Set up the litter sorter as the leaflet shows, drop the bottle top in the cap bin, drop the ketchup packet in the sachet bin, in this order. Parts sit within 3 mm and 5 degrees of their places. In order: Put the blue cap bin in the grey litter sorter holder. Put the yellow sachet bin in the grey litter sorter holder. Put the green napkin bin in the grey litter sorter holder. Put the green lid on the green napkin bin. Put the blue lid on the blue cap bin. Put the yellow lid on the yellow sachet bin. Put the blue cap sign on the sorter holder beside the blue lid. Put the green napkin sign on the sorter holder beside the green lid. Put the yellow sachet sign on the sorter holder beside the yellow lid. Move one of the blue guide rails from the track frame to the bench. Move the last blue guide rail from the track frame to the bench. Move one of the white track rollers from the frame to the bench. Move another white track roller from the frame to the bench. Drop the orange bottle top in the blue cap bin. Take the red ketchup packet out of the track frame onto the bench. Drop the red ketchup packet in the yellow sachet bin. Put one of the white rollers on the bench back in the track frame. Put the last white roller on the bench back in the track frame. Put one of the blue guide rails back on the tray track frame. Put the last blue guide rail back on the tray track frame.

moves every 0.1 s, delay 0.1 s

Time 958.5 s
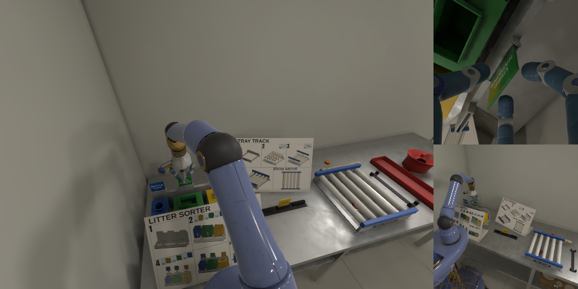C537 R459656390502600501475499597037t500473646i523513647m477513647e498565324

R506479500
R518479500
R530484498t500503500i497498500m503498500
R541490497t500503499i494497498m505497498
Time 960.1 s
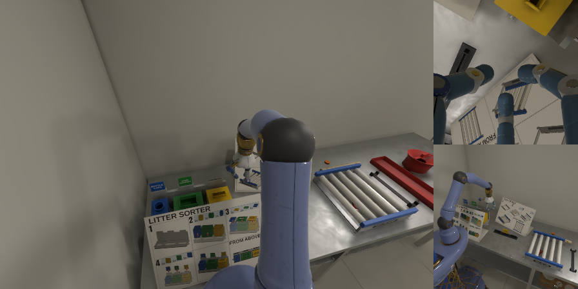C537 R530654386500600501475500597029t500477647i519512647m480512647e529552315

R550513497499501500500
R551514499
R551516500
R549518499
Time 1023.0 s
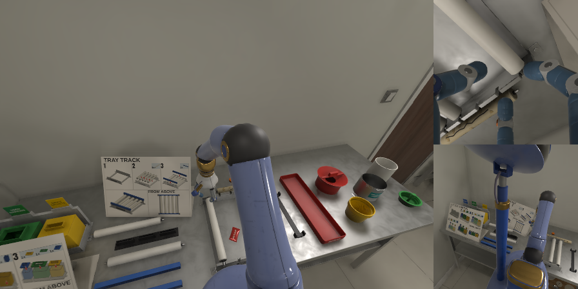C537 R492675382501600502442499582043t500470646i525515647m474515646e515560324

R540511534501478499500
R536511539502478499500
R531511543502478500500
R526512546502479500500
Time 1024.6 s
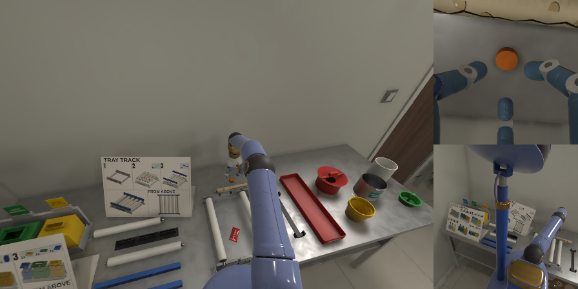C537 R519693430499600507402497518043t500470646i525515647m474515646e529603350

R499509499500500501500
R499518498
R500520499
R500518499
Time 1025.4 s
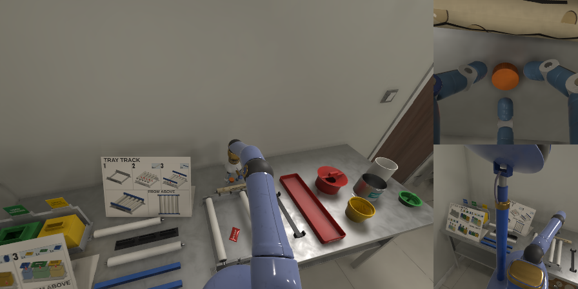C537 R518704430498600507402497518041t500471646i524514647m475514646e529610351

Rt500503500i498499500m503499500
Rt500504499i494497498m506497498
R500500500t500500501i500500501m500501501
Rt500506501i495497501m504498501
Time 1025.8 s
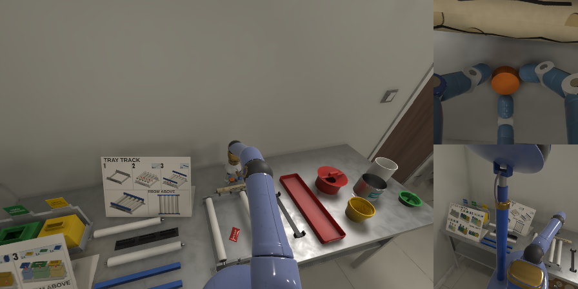C537 R518705430498600507402497518031t500476646i520511645m480512645e529610351

Rt500509500i493496501m507496501
Rt500504498i495497498m505497498
Rt500507496i490494494m511494494
Rt500512493i484491490m516490490
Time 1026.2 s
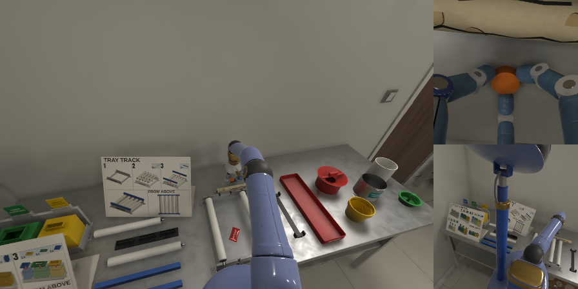C537 R518705430498600507402497518026t500479646i518510646m482511646e529610351

Rt500512495i485492492m515491492
Rm514492493
hold
R500497500
R501494500
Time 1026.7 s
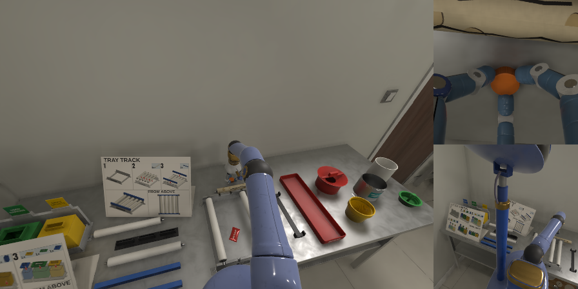C537 R518704430498600507402497518024t500479646i517510646m482510646e529610351

R501491500
R500489500
R499488499
R499489499
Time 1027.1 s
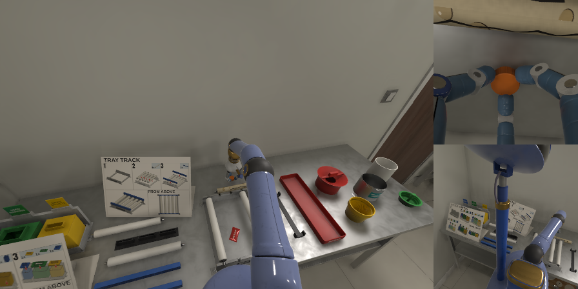C537 R518700430498600507402497518024t500479646i517510646m482510646e529607351

R500492500
hold
hold
hold
R499491495
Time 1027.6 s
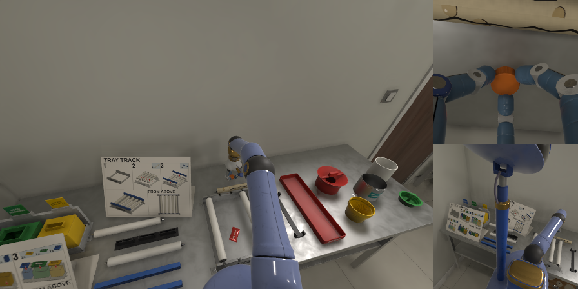C537 R518698430498600507402497518024t500479646i517510646m482510646e529606350

R497481488500501500500
R493474476500502500500
R488473466499503500500
R483474460499504500500
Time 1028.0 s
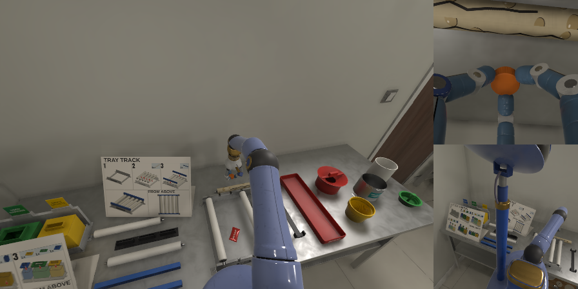C537 R516690422498600507402497520024t500479646i517509646m482510646e530588345

R480476458498504500500
R478478457498504500500
R477480458498504500500
R474482458498505500500
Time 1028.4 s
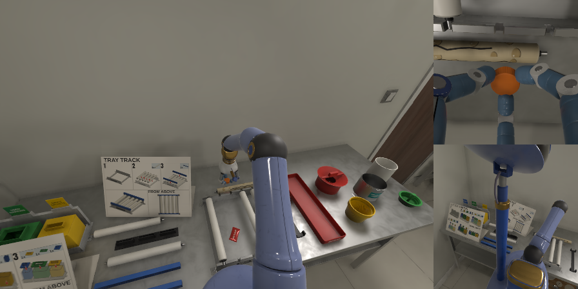C537 R507680404499600507404497526024t500479646i517509646m482510646e526570334

R471483459498505500500
R469484461498505500500
R467485463497505499500
R463485465498504500500
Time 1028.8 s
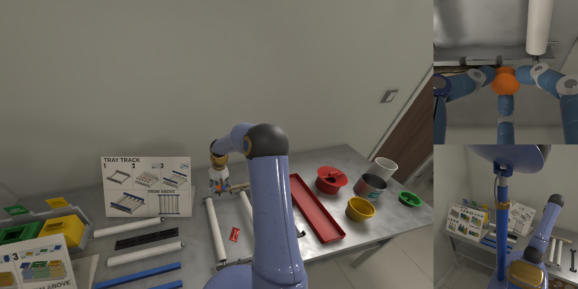C537 R495673387499600506406497534024t500480646i517509646m482510646e519559324

R459485468498504500500
R458486471498505500500
R457486473498505500500
R456486476498505500500
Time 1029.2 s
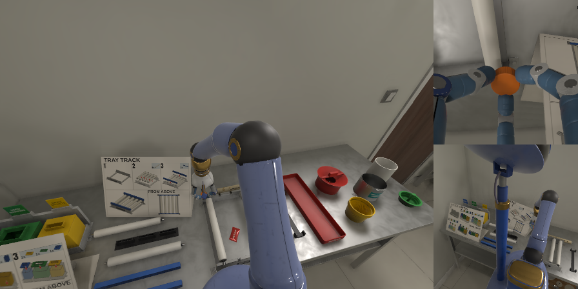C537 R477667373500600504408498540024t500480646i517509646m482510646e511554316

R455486478499505500500
R453486481499505500500
R452486483499504500500
R453486486499504501500i485493493m514491493
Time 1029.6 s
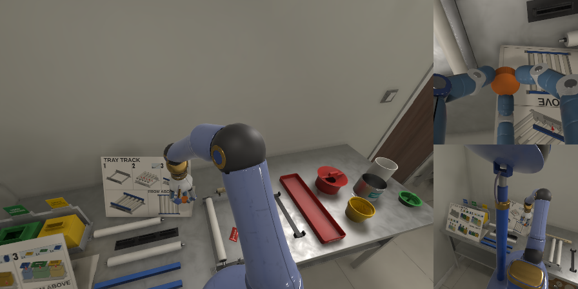C537 R457660364501600502412499547024t500480646i517509646m482510646e502554312

R456487489499504501500
R462490492499503500500
R470493495499502500500
R483497497
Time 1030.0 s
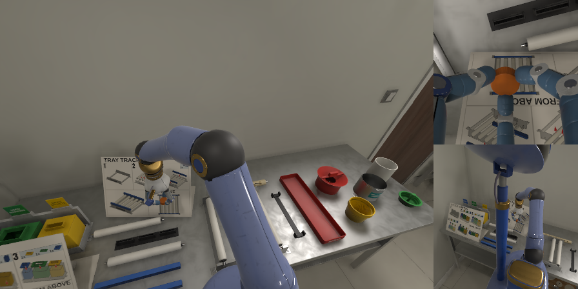C537 R439655359501600501414500552024t500480646i517510646m482510646e494558312

hold
hold
hold
hold
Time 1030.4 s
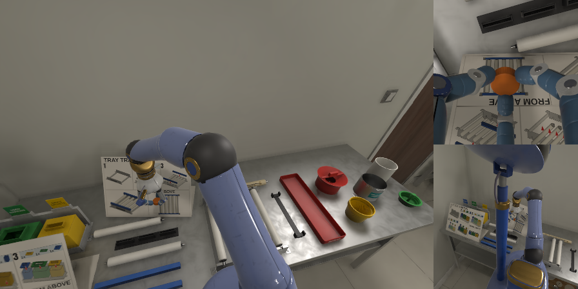C537 R436655359500600500415500552024t500480646i517510646m482510646e493558312

hold
hold
B500504500
B500509500
B500514500
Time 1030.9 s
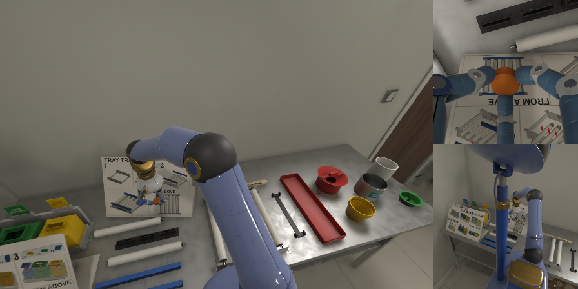C537 R436655359500600500415500552024t500480646i517509646m482510646e493558312

B500518500
B500522500
Rm515491492 B500526500
B500531500
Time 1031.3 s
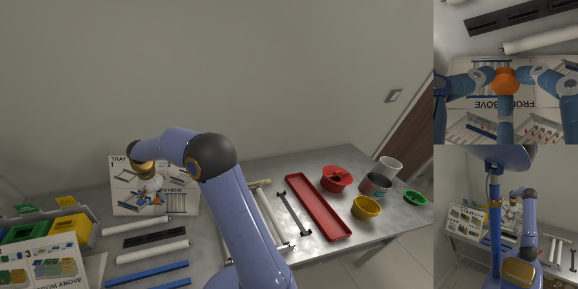C537 R436655359500600500415500552024t500480646i517509646m482510646e493558312

B500535501
B500538501
B500541500
B500544500
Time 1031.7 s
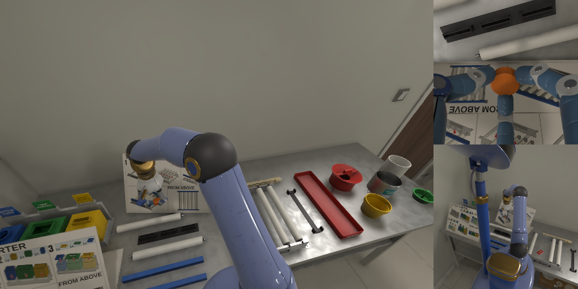C537 R436655359500600500415500552024t500480646i517509646m482510646e493558312

B500546500
B500548500
B500550501
B500551501
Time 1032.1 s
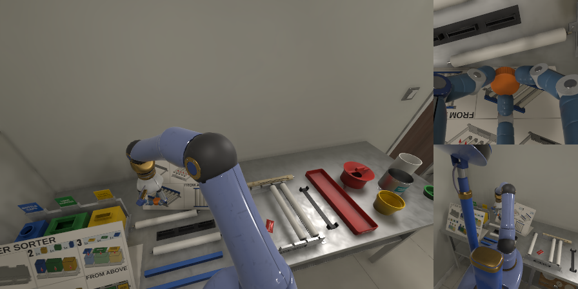C537 R436655359500600500415500552024t500480646i517509646m482510646e493558312

B500551500
B500552500
B500552500
B500552500
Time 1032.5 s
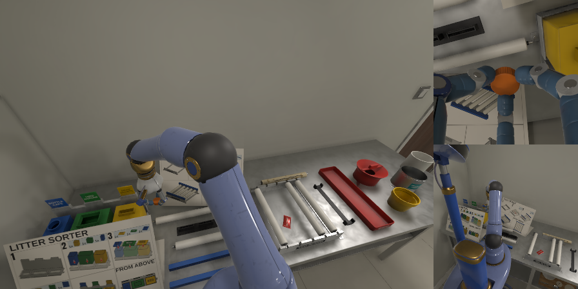C537 R436655359500600500415500552024t500480646i517509646m482510646e493558313

B500551501
B500549501
B500547500
B500545500
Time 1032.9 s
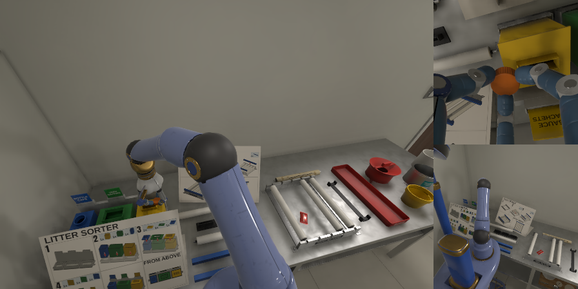C537 R436655359500600500415500552024t500480646i517509646m482510646e493558312

B500543500
B501540500
B501536500
B500532501
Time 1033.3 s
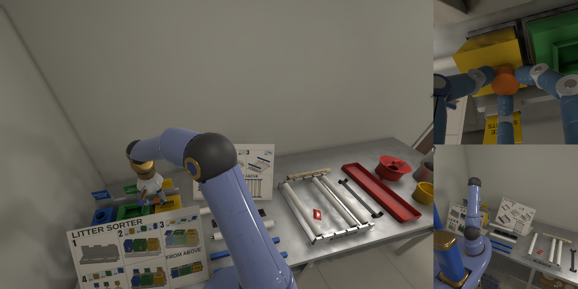C537 R436655359500600500415500552024t500480646i517509646m482510646e493558312

B499529501
B500525500
B500521500
Rt500510496i485494493m516492492 B500516500
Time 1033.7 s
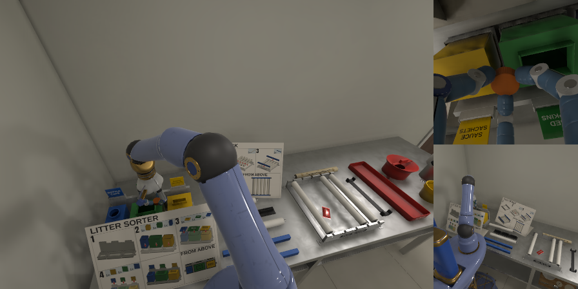C537 R436655359500600500415500552024t500480646i517509646m482510646e493558312

B500511500
B500507500
hold
hold
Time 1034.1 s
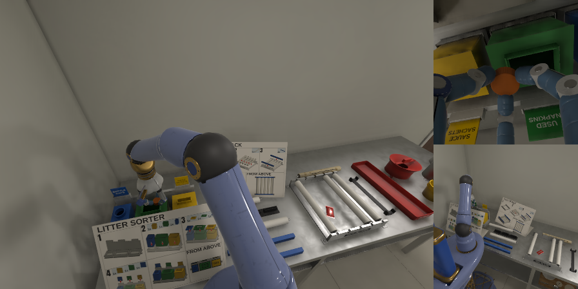C537 R436655359500600500415500552024t500479646i517510646m482510646e493558312

hold
hold
hold
R487501500
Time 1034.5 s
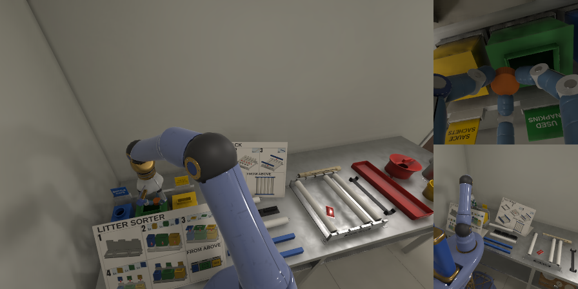C537 R436655359500600500415500552024t500479646i517510646m482510646e493558312

R473502499
R460503497
R452504496
R447506496
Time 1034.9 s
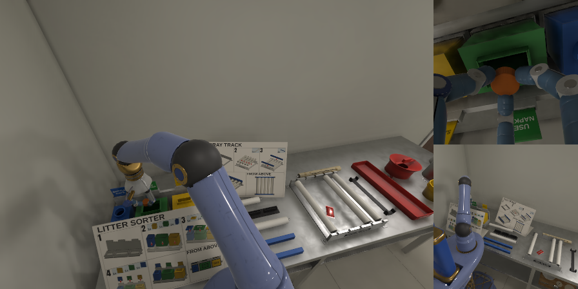C537 R420656358501600500415501552024t500480646i517510646m482510646e483566315

R447509496
R452512496501501501500
R460515497
R474516499
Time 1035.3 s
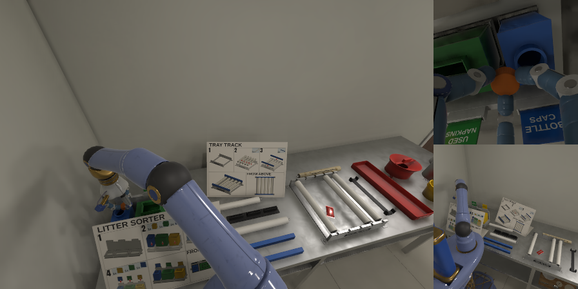C537 R399661356501600500415501553024t500480646i517510646m482510646e468583316

R486514500
R493509500
R497505500
R498501500
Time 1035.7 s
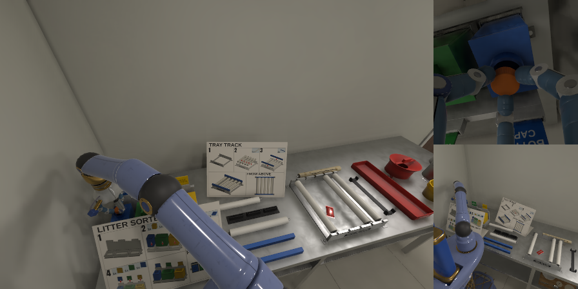C537 R395666356500600501415500553024t500480646i517510646m482510646e464589316

hold
hold
hold
R501501500
R501503500
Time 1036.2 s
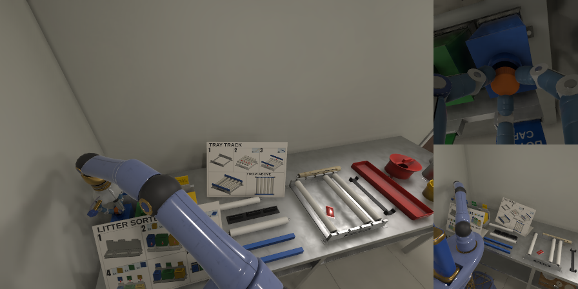C537 R395666356500600501415500553024t500480646i517510646m482510646e464589316

R501504500
R500504500
R500502500
R500502500
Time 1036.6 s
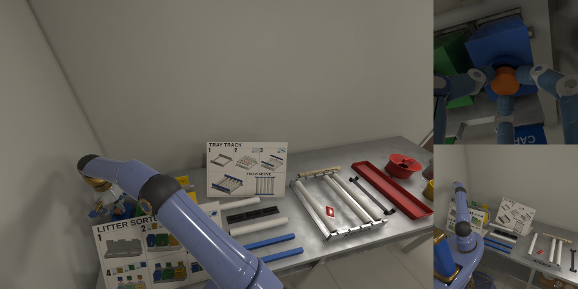C537 R395668356500600501415500553024t500480646i517510646m482510646e464590316

hold
Rt500507497i489495495m513493494
Rt500503499i496498498m504498498
Rt500499500i501500500m499500500
Rt500499500i501501500m499501500
Rt500498500i501501500m499501500
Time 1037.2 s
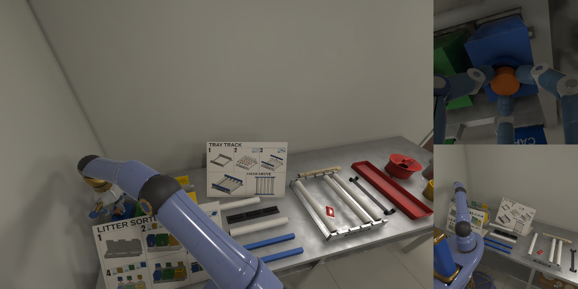C537 R395668356500600501415500553028t500478646i519510646m480511646e464590316

Rt500498500i502501500m498501500
Rt500495500i505503500m496502500
Rt500495500i505503500m496503500
Rt500496500m496502500
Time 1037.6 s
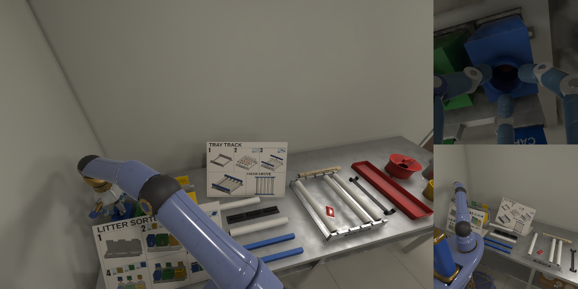C537 R395668356500600501415500553036t500474646i522513646m477513646e464590316

hold
Rt500499500i502501500
hold
R500499500
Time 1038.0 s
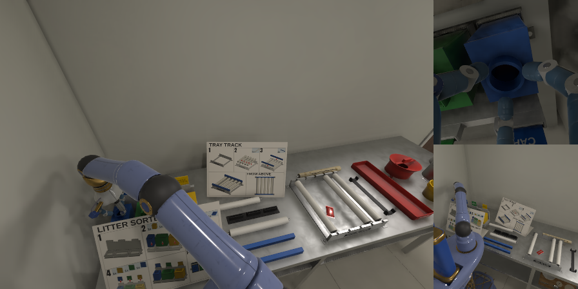C537 R395668356500600501415500553041t500472646i525514646m475514646e464590316

R500496500
R500493500
R500489500
R500487500
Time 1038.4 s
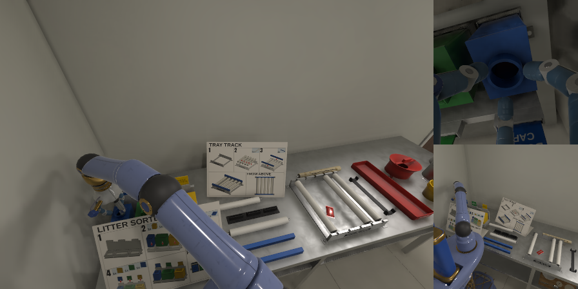C537 R395665356500600501415500553041t500471646i525514646m475514646e464589315

R500489500
R500493500
hold
R500499500
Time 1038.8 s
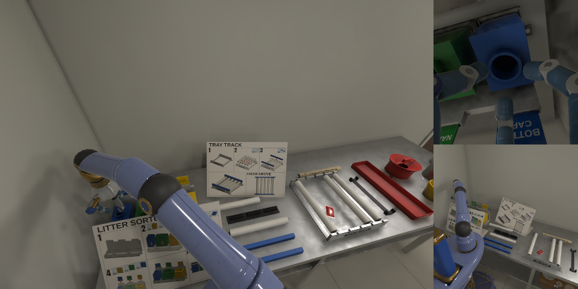C537 R395662356500600501415500553041t500471646i525514646m475514646e464588315

hold
hold
R502493500
R505487502
R510485504500502501500
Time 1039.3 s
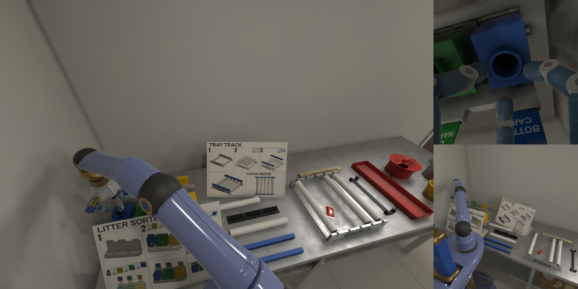C537 R396659357500600501415500553041t500471646i525514646m475514646e465587315

R514485506500503500500
R516488506500503500500
R515492504
R509495502
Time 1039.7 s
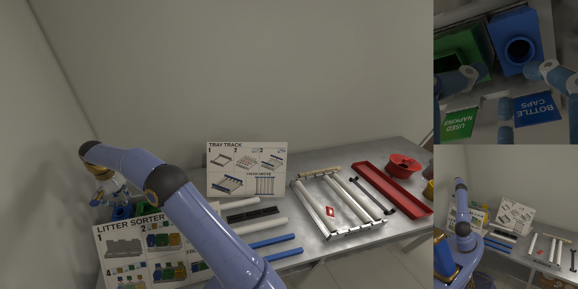C537 R402654359499600501417499556041t500471646i525514646m475514646e471579316

hold
R500500500
hold
Rt500499501i500500501m500501501
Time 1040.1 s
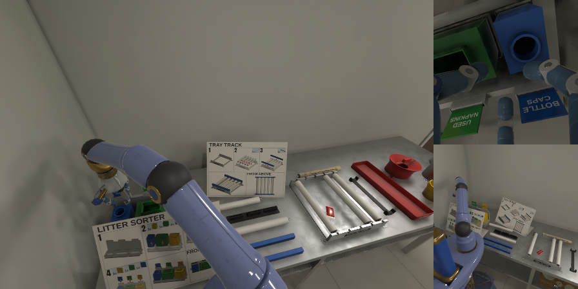C537 R403654359499600501417499556041t500471646i525514646m475514646e471579316

R500500500500501500500t500492503i506504503m493504503
Rt500479505i521513505m479513505
Rt500457502i535521502m467519502
Rt500456498i538522498m464520498
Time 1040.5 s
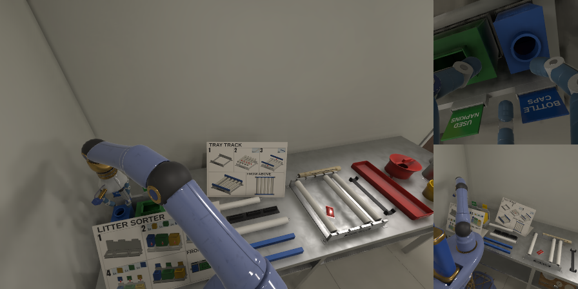C537 R403654359500600501418499557099t500441652i550529651m451528651e471579316

Rt500470496i528516495m472516495
Rt500485496
Rt500493498
hold
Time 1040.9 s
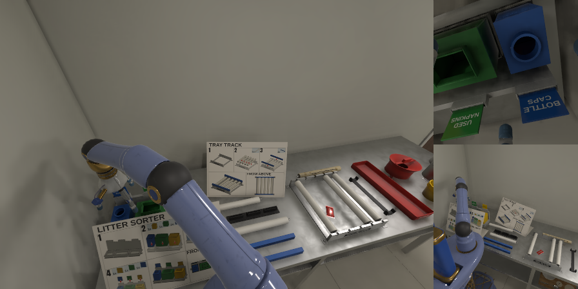C537 R403654359500600501418499557142t500417647i570541647m430540647e471579316

hold
R505490502t500502500
R512481505500502500500t500502500
R526479510500505500500
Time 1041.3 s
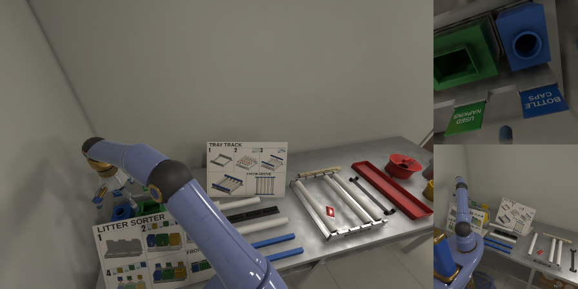C537 R405650360499600501418499558142t500418647i571541646m430541646e473576315

R539482514499506500500t500503500i497498500m503498500
R547487516499507500500t500508500i492495500m508495500
R550492516500509499500t500512500i489494500m511494500
R553497515500509499500t500511500i490494500m510494500
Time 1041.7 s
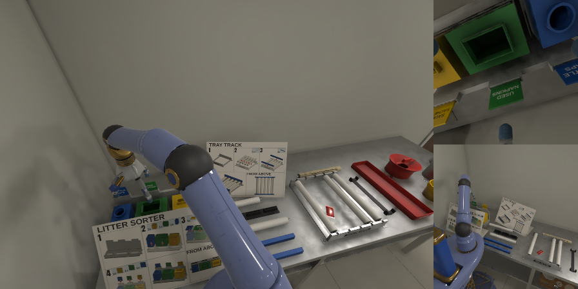C537 R424644367499600501425499566130t500426647i563536647m437536647e486565315

R555500515499509499500t500508500i490494500m510494500
R555502515499509499500t500506500i490494500m510494500
R554504515500508499500t500505500i490494500m510494500
R554505514500508500500t500506500i490494500m510494500
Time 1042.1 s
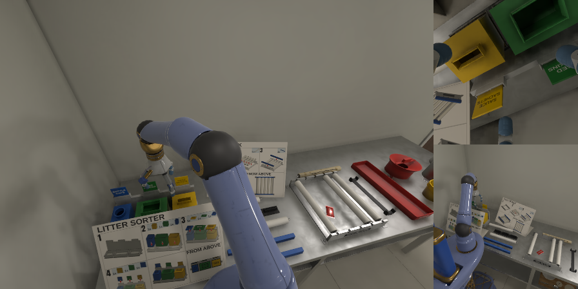C537 R448645373500600501434499576105t500435647i551530647m449529647e498557314

R554506513500509500500t500507500i490494500m511494500
R553506513500509499500t500508500i490494500m511494500
R553506512499509499500t500509499i490494496m511494495
R553506510499509500500t500509500i490494492m510494491
